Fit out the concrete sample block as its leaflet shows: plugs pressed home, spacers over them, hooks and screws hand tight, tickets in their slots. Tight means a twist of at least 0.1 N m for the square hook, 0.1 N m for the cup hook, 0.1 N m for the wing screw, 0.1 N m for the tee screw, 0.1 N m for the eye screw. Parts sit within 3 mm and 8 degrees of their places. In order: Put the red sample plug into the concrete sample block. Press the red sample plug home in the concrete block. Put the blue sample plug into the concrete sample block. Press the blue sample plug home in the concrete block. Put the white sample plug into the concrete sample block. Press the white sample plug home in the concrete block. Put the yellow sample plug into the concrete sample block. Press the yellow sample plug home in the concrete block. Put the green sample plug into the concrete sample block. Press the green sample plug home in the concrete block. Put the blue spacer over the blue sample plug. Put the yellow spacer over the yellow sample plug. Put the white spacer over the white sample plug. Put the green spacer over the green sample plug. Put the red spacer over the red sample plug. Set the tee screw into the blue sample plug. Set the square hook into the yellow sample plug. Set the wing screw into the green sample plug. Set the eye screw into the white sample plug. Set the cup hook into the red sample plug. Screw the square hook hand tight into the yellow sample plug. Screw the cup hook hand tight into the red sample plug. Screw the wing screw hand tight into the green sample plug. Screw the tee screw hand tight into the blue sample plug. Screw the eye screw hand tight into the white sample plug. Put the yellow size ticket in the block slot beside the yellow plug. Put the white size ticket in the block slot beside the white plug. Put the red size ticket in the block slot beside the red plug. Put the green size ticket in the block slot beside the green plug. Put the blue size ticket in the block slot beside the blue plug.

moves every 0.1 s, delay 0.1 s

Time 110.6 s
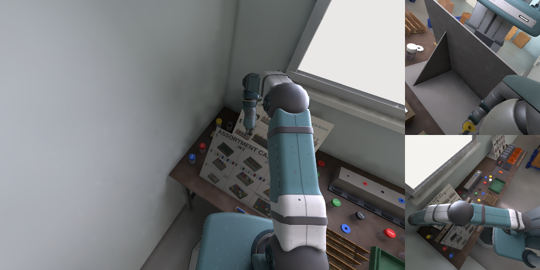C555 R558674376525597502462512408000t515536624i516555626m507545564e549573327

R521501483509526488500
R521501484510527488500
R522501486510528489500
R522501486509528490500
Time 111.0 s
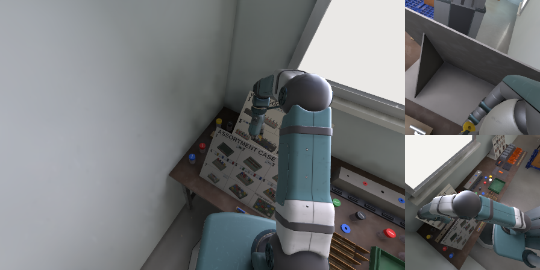C555 R568675369544590502434534433000t515536624i516555626m507545564e554563320

R523501487508528491500
R523501489508528492500
R522502490509528492500
R523502491509529493500
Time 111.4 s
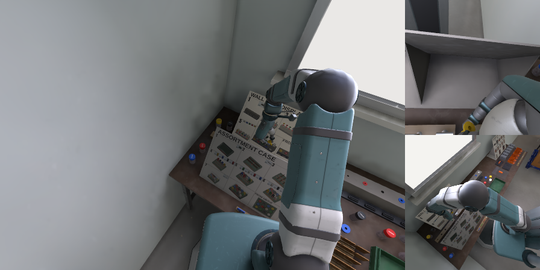C555 R578675363555583491419550471000t515536624i516555626m507545564e559558315

R524502491508529494500
R526502491508529494500
R527502492508529495500
R527501493508529495500
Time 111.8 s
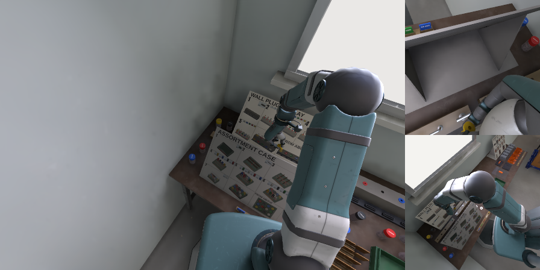C555 R589676359555580476421559515000t515536624i516555626m507545564e565555311

R528501494509529496500
R529501494509529496500
R530502493508529497500
R531502493509529497500
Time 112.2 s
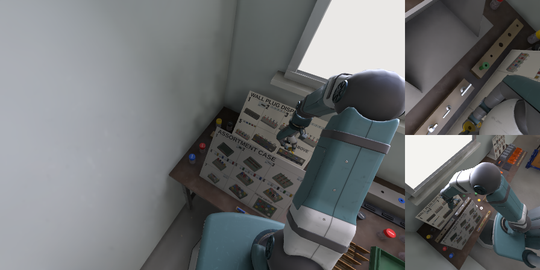C555 R601677355547580463440559554000t515536624i516555626m507545564e572553306

R533501494509529497500
R534501493509529498500
R536503492509529498500
R537504492510529498500
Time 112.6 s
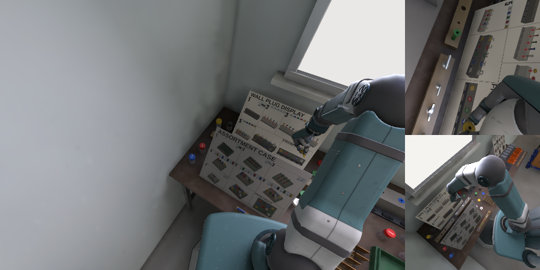C555 R615678352531584456474552581000t515536624i516555626m507545564e579553302

R538504492510529498500
R538504491511529498500
R538504490511529499500
R537503489511528499500
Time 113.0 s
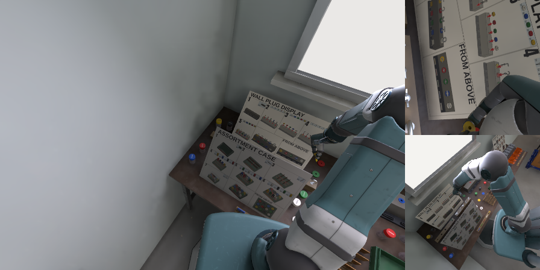C555 R631680349514591460514538591000t515536624i516555626m507545564e587555298

R537503488512528499500
R538503487513528499500
R539503485513528499500
R539503484514527498500
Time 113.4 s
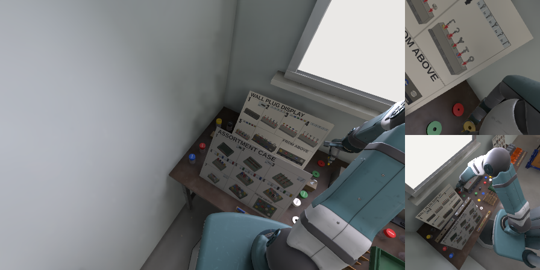C555 R646682344500597474553522582000t515536624i516555626m507545564e594556294

R539503484515527498500
R538504484515527499500
R537505484516526499500
R534508484515524499500
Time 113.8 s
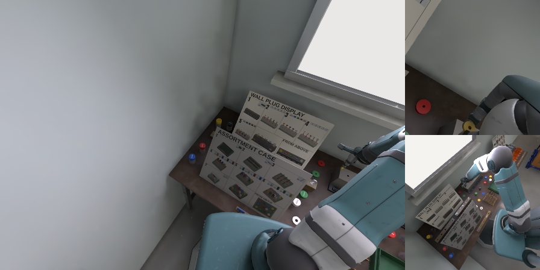C555 R663683338495600498583506556000t515536624i516555626m507545564e601560289

R530511485514521499500
R518517491509513499500
R506520496
R501513499
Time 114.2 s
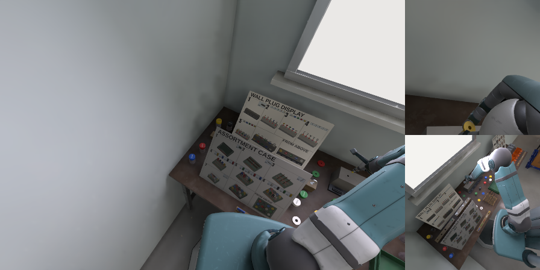C555 R673689335497599516594497534000t515536624i516555626m507545564e606566288

hold
R500500499
hold
R500501500
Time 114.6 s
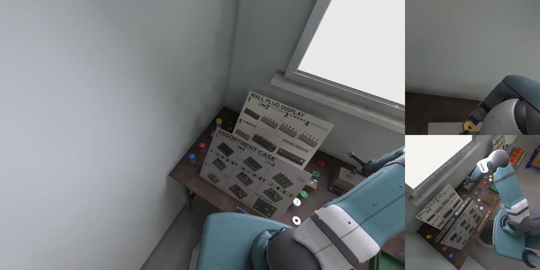C555 R673691334498599515594497534000t515536624i516555626m507545564e607567288

R500506499501501500500
R500512497501502500500
R501513498
R501512500
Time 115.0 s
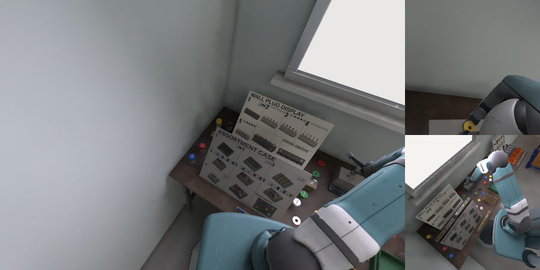C555 R673695334498599516595497532000t515536624i516555626m507545564e609570289

R499513500
R499514500
R500510500
R500503500
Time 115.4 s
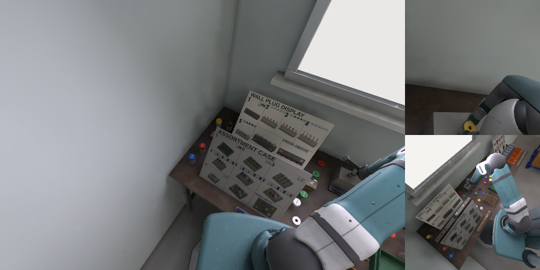C555 R673700334498599516595497532000t515536624i516555626m507545564e610574290

hold
hold
Rt501506498i501495498
Rt500502500i500498500
Rt500499500i500501500
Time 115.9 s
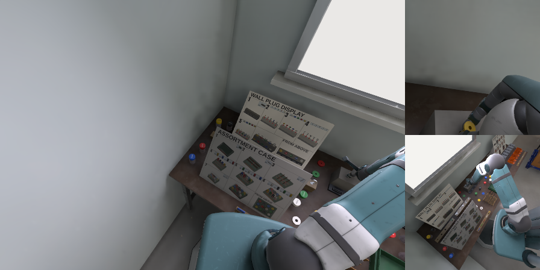C555 R673700334498599516595497532000t515537624i516555626m507545564e611574290

Rt500496500i500503500
Rt500494500i500504499
Rt500485500i499515499m500501503
Rt500483500i499512500m500500504
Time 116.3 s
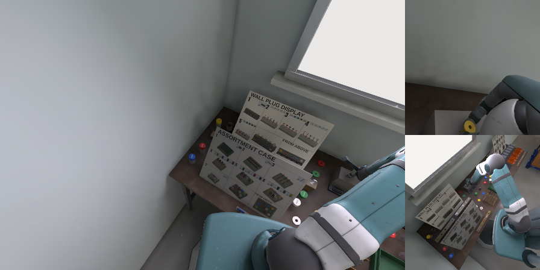C555 R673700334498599516595497532003t515534624i516559625m507545564e611574290

Rt500484500m500500505
Rt500489500i500501500m500499507
Rm500498504
R500499500m500499503
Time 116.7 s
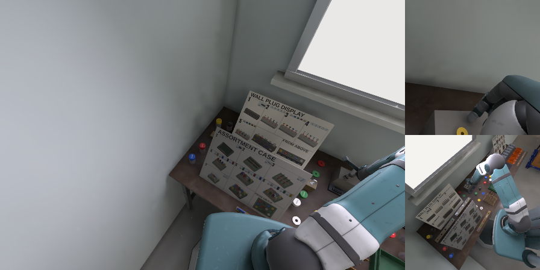C555 R673700334498599516595497532022t516519624i515569625m507544572e611574290

R500490500m499500502
R502482500500499498500t500502501
R505484503498493493500t500507501
R508492507495488489500t500508500
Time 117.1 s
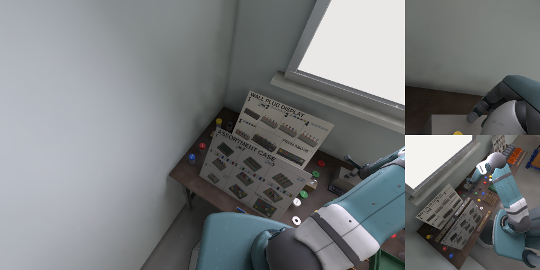C555 R674696334500599516594494534024t515517624i515569625m506543574e609570289

R508499508494487489500
R507504507495489490500
R504508504497494494500
R501513501499498498500
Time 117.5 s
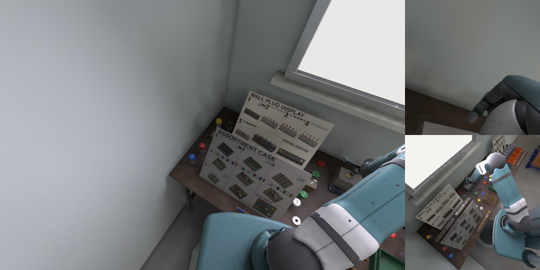C555 R677696336513599509585484551017t515524624i515569625m506543574e610573291

R499512500
R499510500
hold
R500505500
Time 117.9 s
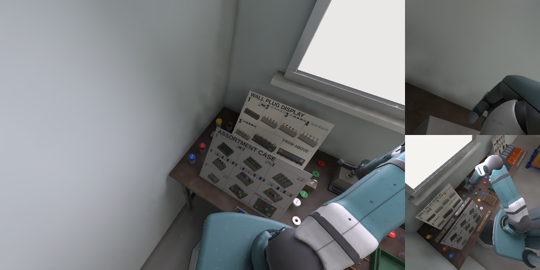C555 R678699337514599508584484551016t515525624i515569625m506543574e611576292

Rt500499501
Rt500499501
R500503500
R500494501t500498501
R499483502499499500500
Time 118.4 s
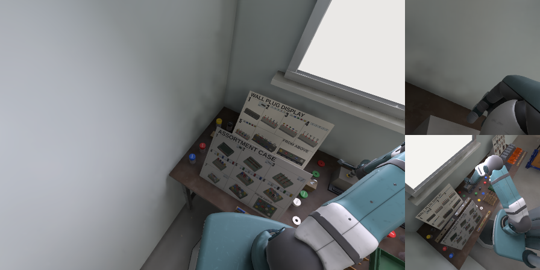C555 R677699336513599508584484551016t515525624i515569625m506543574e611575291

R488476504494493500500
R476478506488486500500
R468487508484481500500t500501500
R464495509482478501500
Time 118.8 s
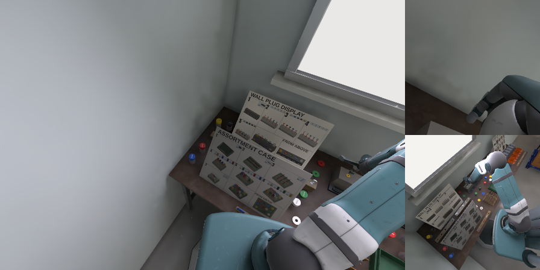C555 R671690338513599498576491564018t515524625i515569625m506543574e604565292

R463499509482476501500
R463500508482475501500
R463500508483474501500
R462500509484474501500
